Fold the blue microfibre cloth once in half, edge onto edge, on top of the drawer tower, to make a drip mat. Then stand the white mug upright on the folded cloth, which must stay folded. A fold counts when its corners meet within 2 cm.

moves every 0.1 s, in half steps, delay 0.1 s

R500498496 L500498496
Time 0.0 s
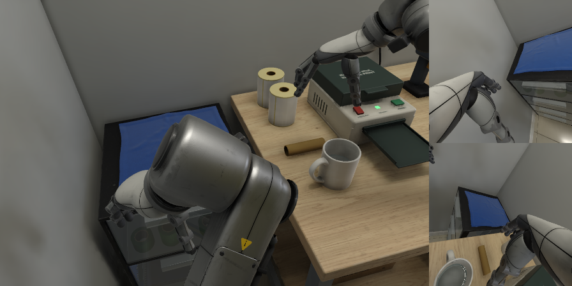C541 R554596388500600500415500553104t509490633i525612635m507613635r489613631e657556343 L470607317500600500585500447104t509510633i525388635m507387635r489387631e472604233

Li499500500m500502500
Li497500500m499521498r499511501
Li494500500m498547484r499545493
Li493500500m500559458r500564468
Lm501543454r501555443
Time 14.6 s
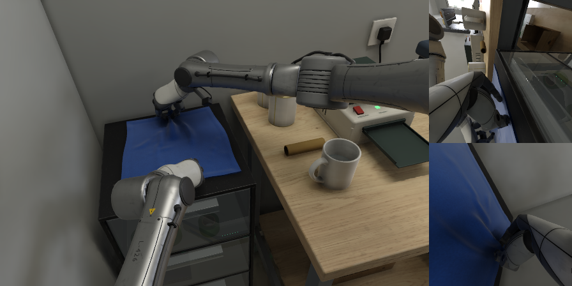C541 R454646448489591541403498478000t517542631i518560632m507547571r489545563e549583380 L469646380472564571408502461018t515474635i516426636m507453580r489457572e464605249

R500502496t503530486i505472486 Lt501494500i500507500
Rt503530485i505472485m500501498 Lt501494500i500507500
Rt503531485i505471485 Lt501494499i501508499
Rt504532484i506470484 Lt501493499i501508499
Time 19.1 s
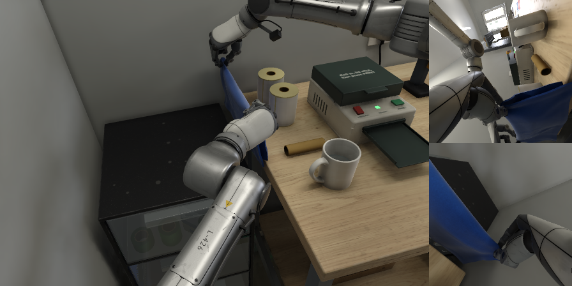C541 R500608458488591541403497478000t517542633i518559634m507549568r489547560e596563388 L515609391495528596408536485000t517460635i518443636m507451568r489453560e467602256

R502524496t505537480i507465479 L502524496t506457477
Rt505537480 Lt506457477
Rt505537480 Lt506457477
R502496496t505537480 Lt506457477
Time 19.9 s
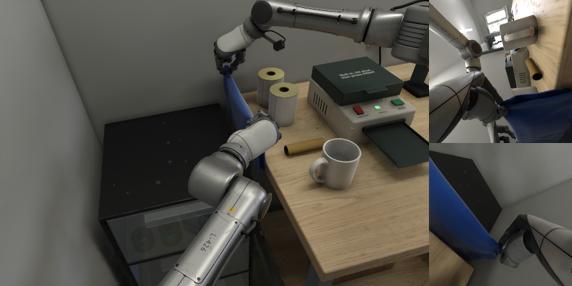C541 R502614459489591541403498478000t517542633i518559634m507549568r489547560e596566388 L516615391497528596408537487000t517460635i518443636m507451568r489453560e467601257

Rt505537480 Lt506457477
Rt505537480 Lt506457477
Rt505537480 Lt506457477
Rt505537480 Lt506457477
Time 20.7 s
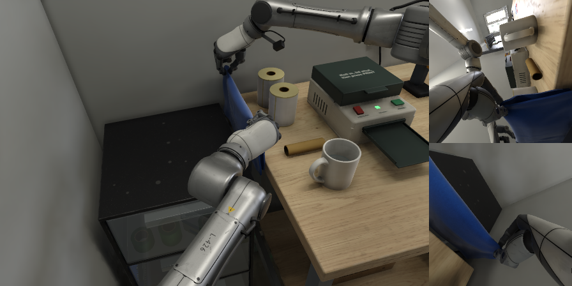C541 R502614459489591541403498478000t517542633i518559634m507549568r489547560e596566388 L516615391497528596408537487000t517460635i518443636m507451568r489453560e467601257

Rt505537480 Lt506458477
Rt505537480 Lt506458477
Rt505537480 Lt506458477
Rt505537480 Lt506458477
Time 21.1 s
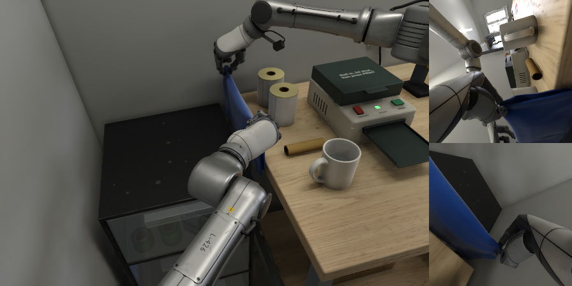C541 R502614459489591541403498478000t517542633i518559634m507549568r489547560e596566388 L516615391497528596408537487000t517460635i518443636m507451568r489453560e467601257

Rt505537480 Lt506458477
Rt505537480 Lt506458477
Rt505537480 Lt506458477
Rt505537480 Lt506458477
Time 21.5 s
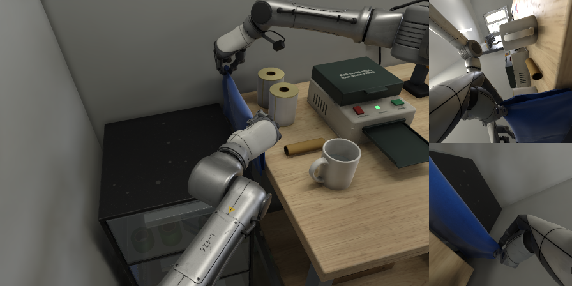C541 R502614459489591541403498478000t517542633i518559634m507549568r489547560e596566388 L516615391497528596408537487000t517460635i518443636m507451568r489453560e467601257

Rt505537480 Lt506458477
Rt505537480 Lt506458477
Rt505537480 Lt506458477
Rt505537480 Lt506458477
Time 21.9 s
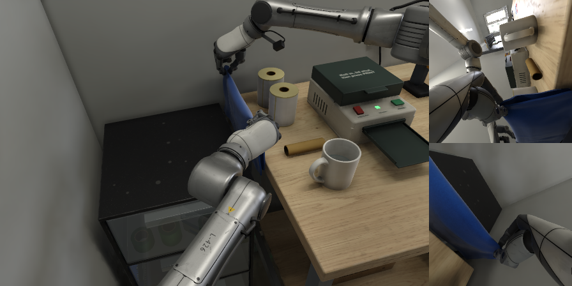C541 R502614459489591541403498478000t517542633i518559634m507549568r489547560e596566388 L516615391497528596408537487000t517460635i518443636m507451568r489453560e467601257

Rt505537480 Lt506458477
Rt505537480 Lt506458477
Rt505537480 Lt506458477
R481502492t505537480 L483502492502496502500t506458477
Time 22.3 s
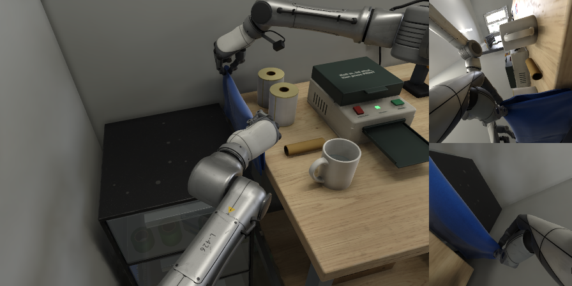C541 R502614459489591541403498478000t517542633i518559634m507549568r489547560e596566388 L516615391497528596408537487000t517460635i518443636m507451568r489453560e467601257

R457508488t505537480 L459510486503492508500t506458477
R435514482t505537480 L437516482505490513500t506458477
R424516479t505537480 L428520479505488515500t506458477
R422524478t505537480 L426526479507486515500t506458477
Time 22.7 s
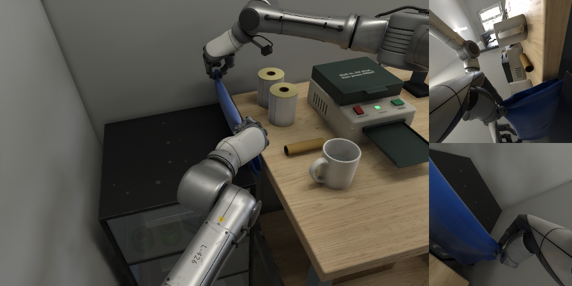C541 R492617456489591540403498478000t517542633i518559634m507549568r489547560e590568388 L507618389490525596407531482000t517460635i518443636m507451568r489453560e465604253

R424530479t505537480 L428532479509484515500t506458477
R430538479t505537480 L431540481511484513500t506458477
R433542482t505537480 L435548482511482511500t506458477
R435550482t505537480 L437552482513482511500t506458477
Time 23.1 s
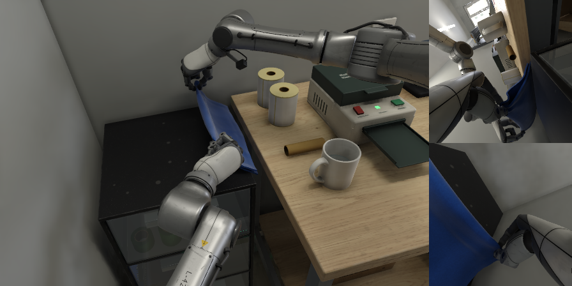C541 R474626452489591540403498478000t517542633i518559634m507549568r489547560e573576387 L489627385476517596407523472000t517460635i518443636m507451568r489453560e466611243

R437552482t505537480 L441556482515484511500t506458477
R439552482t505537480 L441558484517486512500t506458477e510508497
R441552482t505537480 L443556484517488512500t506458477e507500507
R451544485t505537480 L449546487513490509500t506458477
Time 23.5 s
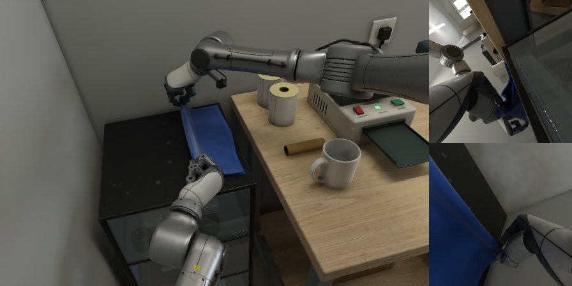C541 R462636450489591540403498478000t517542633i518559634m507549568r489547560e563580384 L478637382467505594408519466000t517460635i518443636m507451568r489453560e469614241

R463534488t505537480 L463536488509494507500t506458477
R479518492t505537480 L479520492505496507500t506458477
R493504493t505537480 Lt506458477
Rt505537480 Lt506458477
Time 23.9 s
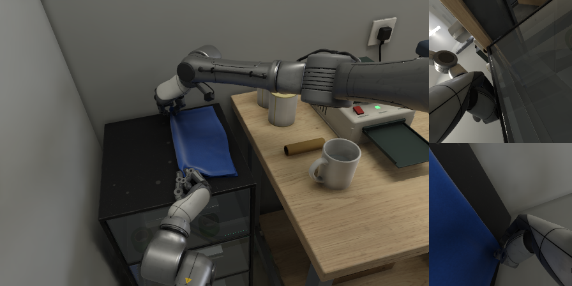C541 R455643448489591540403498478000t517542633i518559634m507549568r489547560e552583381 L470643381463498593408517464000t517460635i518443636m507451568r489453560e470614242

Rt505537480 Lt506458477
Rt505537480 Lt506458477
Rt505537480 Lt506458477
Rt504535482i506467481m500500501r500499501 Lt505460479i508541475r500501501
Rt501520491i503481491m500500502r500498504 Lt502476489i504524488m500501504r500502504
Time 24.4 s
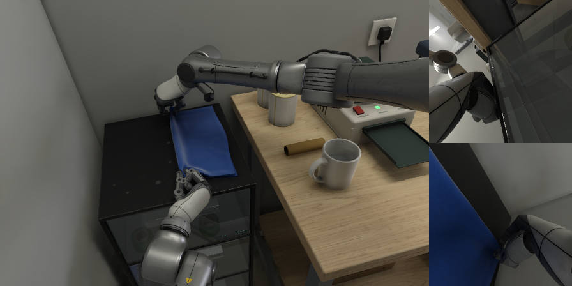C541 R455643448489591541403498478000t517542633i518559634m507549568r489547560e552583381 L471643381463498593408517463000t517460635i518443636m507451568r489453560e470614242

Rt499498499i500503499m500499508r500497507 Lt499500498i500497498m500500507r500503507
Rt498486501i498514501m500499511r500499506 Lt498512499i498481500m500501511r500501506
Rt497484501i496515501r500499506 Lt498514500i498483499m500501509r500501506
Rt498485502i496514502m500500505r500499505 Lt498514500i498484499m500501504r500501505
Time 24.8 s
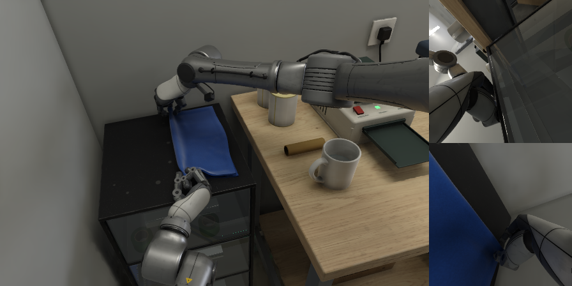C541 R455643448489591541403498478005t516536633i518567634m507547577r489544566e552583381 L471643381463498593408517463006t516465633i517433636m507452577r489456567e470614242

Rt499495501i498504501r500499504 Lt499505500i499496499m500500502
Li500501500
Rt500502500i500498500 Lt500498501m500500501
hold
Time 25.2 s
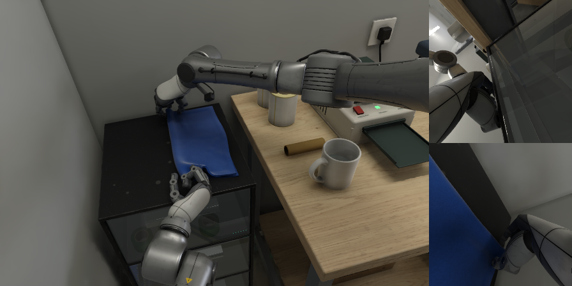C541 R455643448489591541403498478018t515527635i516575636m507547580r489543571e552583381 L471643381463498593408517463019t515474634i516425635m507453580r489457571e470614242

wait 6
R502496496
hold
hold
hold
R504468498496502502500t500498500i501501500 L505476492
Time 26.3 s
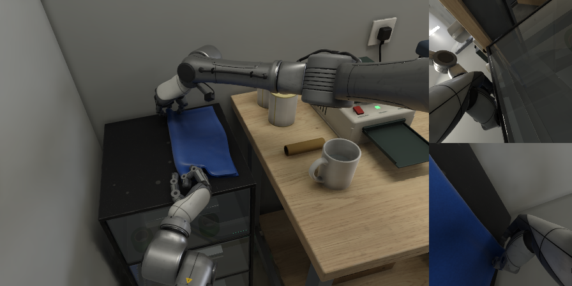C541 R456643448489591541403498478017t515527634i516575636m507547580r489543571e552583381 L471643381463498593408517463016t515472635i517426635m507453580r489457571e470614242

R510438497492506503500t499495500i500505500 L507454487e480502478
R523412494486510503500t499492500i500508500 L510436479e479506468
R536410483480514502500t499490500i500510500 L512432475e487512467
R555422469478516504500t498489499i500511499 L513448473e497512472
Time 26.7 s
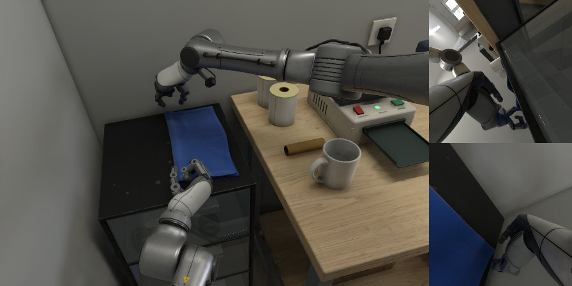C541 R458630448489593534402495483026t514522634i516581636m507547580r489543571e557580383 L472634378462498593408516463016t515472635i517426635m507453580r489457571e467616237

R575446453476516504500t498488499i500511499 L512470475e500510478
R586464444476514504500t498488500i500511500e604488508 L510486477e502508484
R588474440474514503500t498489500i500511500 L510492479e501510486
R586478438474516503500t498489500i500511500 L508494479e503510486
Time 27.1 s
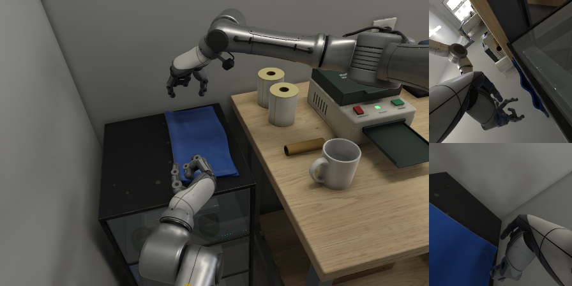C541 R474620438490597520401490495047t512507634i516594636m507547580r489543571e576576386 L474628374462498593408516463016t515472635i517426635m507453580r489457571e468619231

R586478438474516503500t498489500i500511500 L508494477
R589476436474514503500t498489499i500511499 L508496477
R589476436474514503500t498491499i500508499 L510496479
R588478438476514504500 L512496479
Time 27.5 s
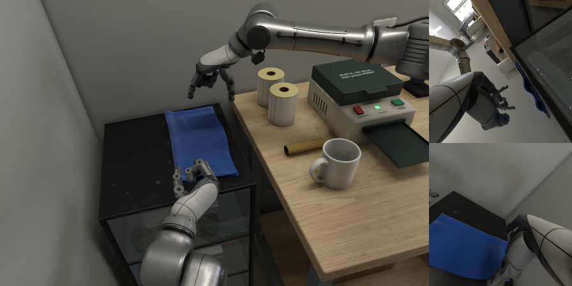C541 R494615423488599502401488510070t509492633i516610635m507547580r489543571e605571384 L476628369463498593408516463016t515472635i517426635m507453580r489457571e469622225

R588478438476516502500 L510496479
R590478438474516501500 L508494479
R588478438474514503500 L508494477
R588478438474514503500 L510494477
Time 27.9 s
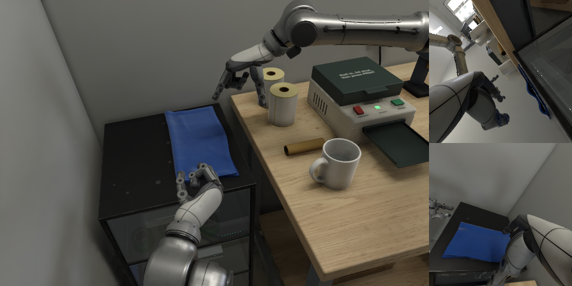C541 R510611412485598489403488522074t509490633i516612634m507547580r489543571e620564379 L478627366463498593408517463016t515472635i517426635m507453580r489457571e471624222

R589478436474514503500 L510496479
R589478436474514501500 L510496479
R590480438476516502500 L508496481
R590486438476516502500 L508496483
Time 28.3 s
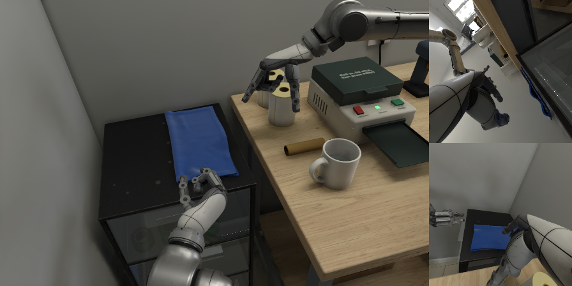C541 R528606399481595474406490534074t509490633i516612634m507547580r489543571e639558368 L480627361463498593408517463016t515472635i517426635m507453580r489457571e472626218

R590494438476514502500 L505498486
R590502438476512502500 L505498490
R590510438478512504500
R590514440478512502500
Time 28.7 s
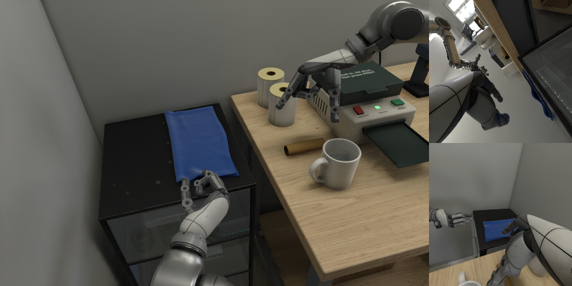C541 R546605386475589462411494545074t509490633i516612634m507547580r489543571e655562351 L481626359463498593408517463016t515472635i517426635m507453580r489457571e473627216

R584512444480510502500
R571510451482510502500e534518419
R556510461486508501500e519538429
R532506477e506534458
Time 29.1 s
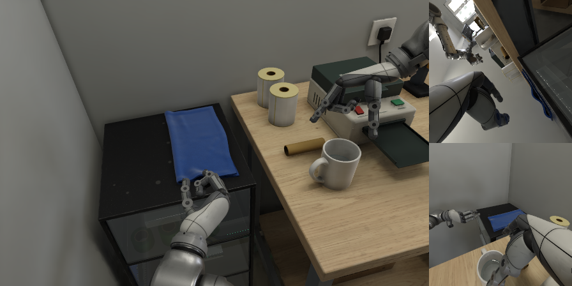C541 R562607375470583453415499553074t509490633i516612634m507547580r489543571e665566331 L481626359463498593408517463016t515472635i517426635m507453580r489457571e473627216

L500498498
hold
hold
hold
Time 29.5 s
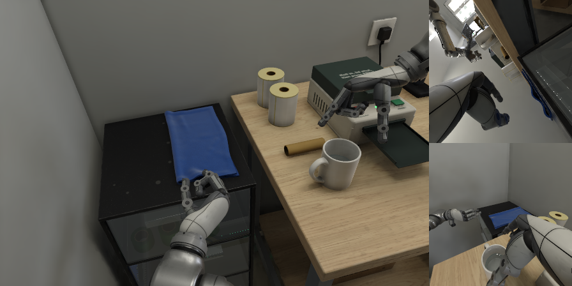C541 R565608374470582452415500553074t509490633i516612634m507547580r489543571e666570326 L481626360463498593408517463016t515472635i517426635m507453580r489457571e473627216

hold
Ri501500500m500500501
Ri503501500m499500513r500499505
Ri506501500m498509534r499502528
Ri507502500m498540550r498523552
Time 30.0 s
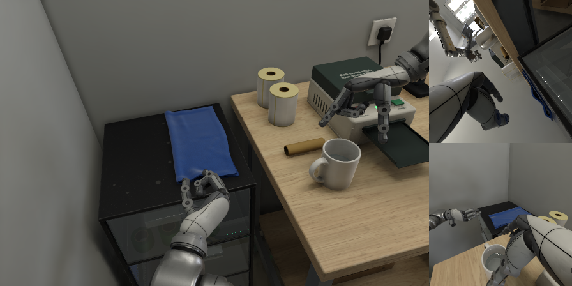C541 R565608374470582452415500553073t509490633i518611635m507547587r489543574e666570326 L481626359463498593408517463016t515472635i517426635m507453580r489457571e473627216

Ri506501500m500557542r497562553
Rm501548521r499562532
Rm502526503r501547508
Rm501515499r502519499
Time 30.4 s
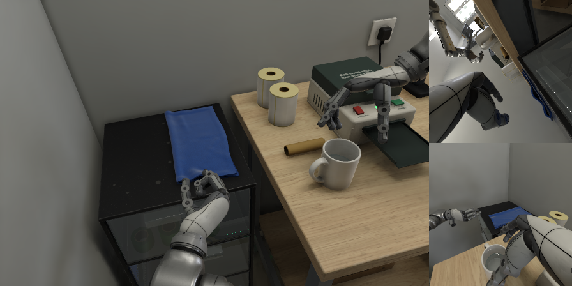C541 R565608374470582452415500553099t509490633i525612635m506598636r487593633e666570326 L481626359463498593408517463016t515472635i517426635m507453580r489457571e473627216

Rr501508499
Rm500506500
R500500496
R499514494
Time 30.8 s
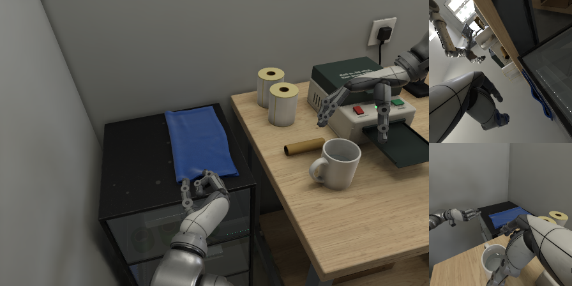C541 R565608374470582452415500553104t509490633i525612635m507613635r488612632e666570326 L481626359463498593408517463016t515472635i517426635m507453580r489457571e473627216

R497530490
R495544487
R493554485
R491556485
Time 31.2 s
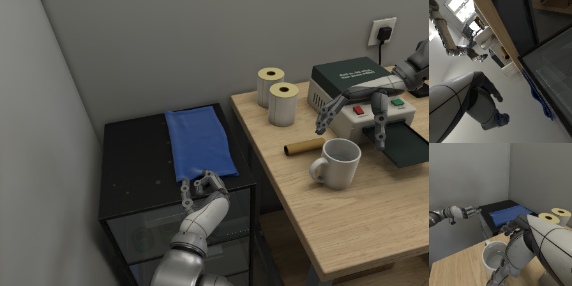C541 R564614372470582452415500553104t509490633i525612635m507613635r488613631e666573325 L481626359463498593408517463016t515472635i517426635m507453580r489457571e473627216

R491554485
R493544487
R497532490
R499516494
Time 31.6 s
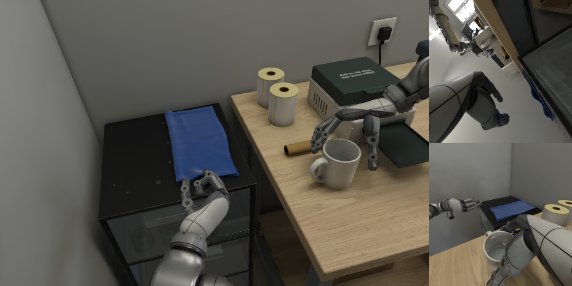C541 R562626370470582451415500553104t509490633i525613635m507613635r488613631e664579322 L481626359463498593408517463016t515472635i517426635m507453580r489457571e473627216

R500506496500500500500
hold
hold
Rt500503501i499497501m500498500r500499500
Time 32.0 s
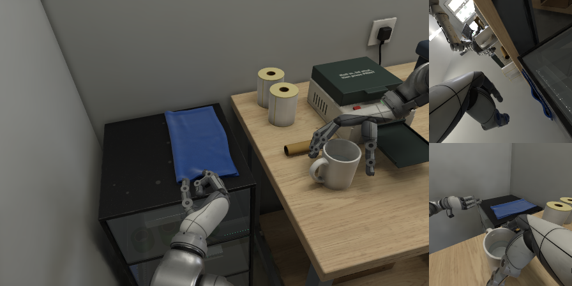C541 R562628370470582451415500553104t509490633i525613634m507613635r488613631e664580322 L481626359463498593408517463016t515472635i517426635m507453580r489457571e473627216

Rt501507501m500495500r500495500
Rt502510501i500498501m500491500r500492500
Rt502511500m500490500r500490500
Rt502509499m500489500r500490500
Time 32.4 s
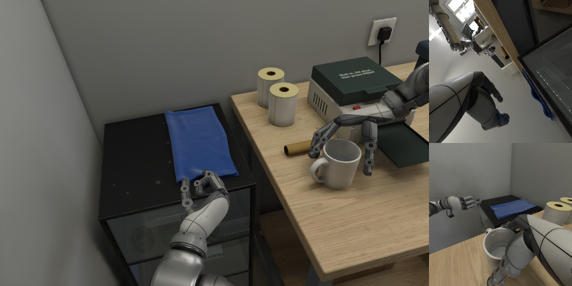C541 R562628370470582451415500553098t510497634i525613635m507608635r488608631e664580322 L481626359463498593408517463016t515472635i517426635m507453580r489457571e473627216

Rt501509499i500499500m500489500r500489500
Rt502509500m500489500r500489500
Rm500501500r500489500
Rt501513500i499497501m500498500r500505500
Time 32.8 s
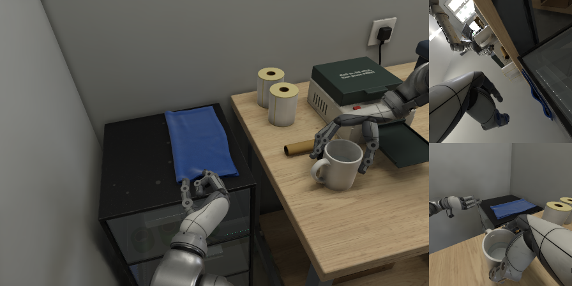C541 R562628370470582451415500553081t511506633i525610635m507597635r488594631e664580322 L481626359463498593408517463016t515472635i517426635m507453580r489457571e473627216

Rt502526498i499491502m500495499r500508500
Rt503536495i499484503m500490499
Rt502534495m500489499r500502500
Rt502534494m500487499r500496500
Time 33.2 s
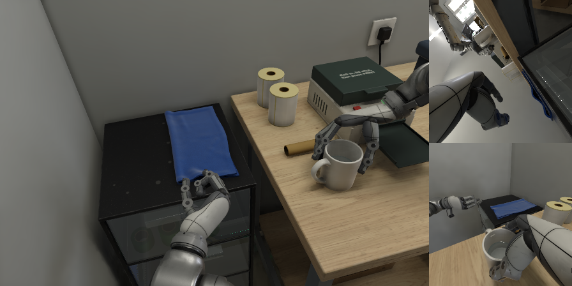C541 R562628369470582451415500553076t512510634i525605637m507598635r488600632e664580322 L481626359463498593408517463016t515472635i517426635m507453580r489457571e473627216

Rt502534494
Rt502534494m500486499r500496500
R500496498t502534494r500499500
R500480498t502534494i500490502r500502500
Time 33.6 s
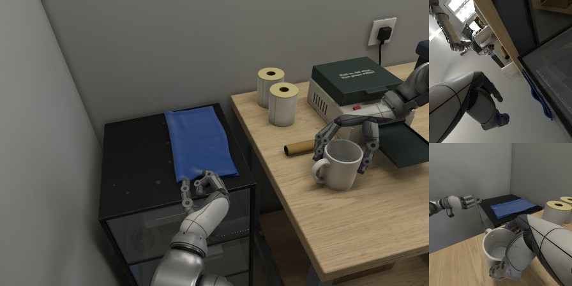C541 R562628369470582451415501553074t512510634i525604637m507598635r488596632e664579323 L481626359463498593408517463016t515472635i517426635m507453580r489457571e473627216

R498462498t502534494
R494442499t502534494r500501500
R485428505t501534494r500497500
R460440518t501534494m499487499
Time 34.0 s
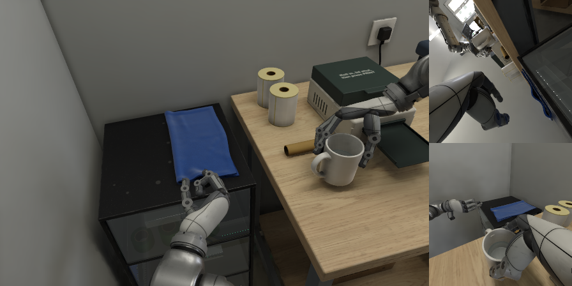C541 R562622370470582451415500553075t512510634i525605637m507598635r488598632e665577324 L481626360463498593408517463016t515472635i517426635m507453580r489457571e473627216

R432462534t501534494r500498500
R415482546t501534494i499490502r500503500
R409492549t501534494m500487499
R409496549t501533494
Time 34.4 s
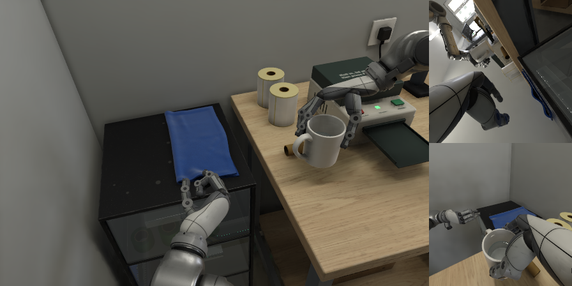C541 R547613378470582451415501553075t512510634i525606637m506597635r488597632e655576343 L481627360462498593408517463016t515472635i517426635m507453580r489457571e473627216

R409496547t501534494m500488499r500496500
R409496547t501534494
R409498547t501534494
R409498549t501534494r500503500
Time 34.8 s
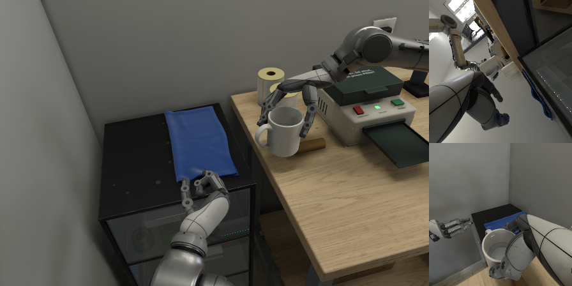C541 R530614387471582450415501552076t512509634i525607637m506597635r488595632e644577356 L481626359462498593408517463016t515472635i517426635m507453580r489457571e473627216

R409498549t501534494
R409496549t501534494m501488499
R409496547t501534494r500497500
R407496547t500534494
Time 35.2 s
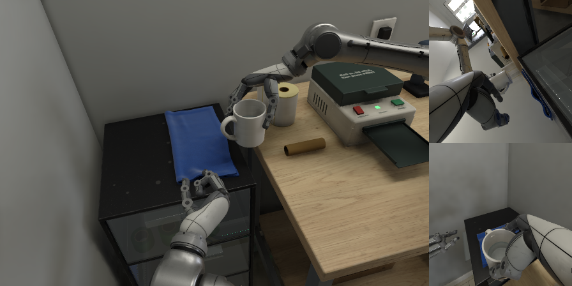C541 R511614397471582450415501552076t512509634i525606637m506597635r488598632e626579370 L481626360462498593408517463016t515472635i517426635m507453580r489457571e474627216

R407498547t500534494
R407498547t500534494r500503500
R411504546t500534494
R428524537t500534494i499488502
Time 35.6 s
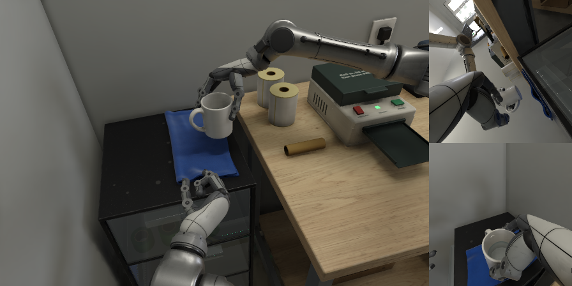C541 R489615409471582450415501553076t512509634i525606637m507597635r488597632e601583380 L481626359462498593408517463016t515472635i517426635m507453580r489457571e474627216

R447546525t500534494r500496500
R473558511t500534494
R492556501t500535494i499489502m500490499
R500546496t501536494i499490502r500503500
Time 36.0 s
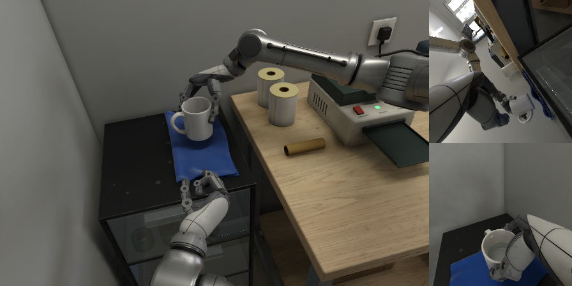C541 R479623414470582451415501553077t512508634i526605637m507596635r488595632e592587380 L481627360462498593408517463016t515472635i517426635m507453580r489457571e474627216

R502532496t501536494
R500514498t501536494
R500502496t501536494r500499500
Rt501536494r500496500
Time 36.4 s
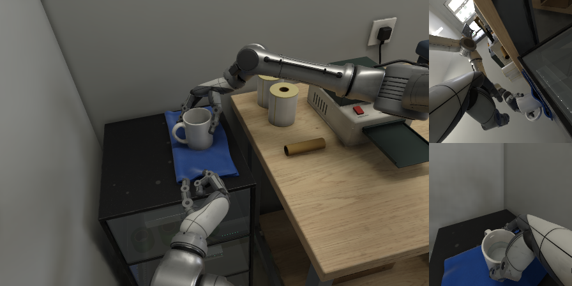C541 R479631414470582451415500553076t512508634i525605637m507596635r488598632e590591378 L481626359463498593408517463016t515472635i517426635m507453580r489457571e474627216

Rt501536494r500497500
R500502498t500529496i499493501m500492499r501500500
Rt500511500i500497501m500497500r500502500
Rt500499500i500499500m500501500
